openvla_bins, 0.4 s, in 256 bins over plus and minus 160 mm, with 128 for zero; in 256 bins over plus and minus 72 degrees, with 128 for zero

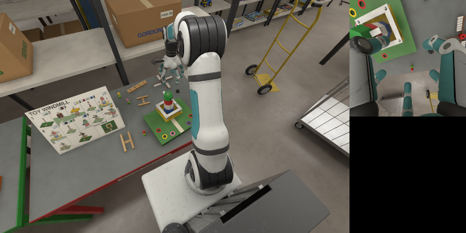R -20 -240 886, -1 59 81, 63 -62 46, 104, tips 0 -64 147, 54 -18 146, 34 47 147, -33 46 147, -55 -18 147. Base. Camera 888, 0 -55 -83

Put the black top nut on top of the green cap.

137 121 178 128 115 111 115 128 137 128 117 132 128 121 119 128 135 119 128 138 132 128 128 128 128
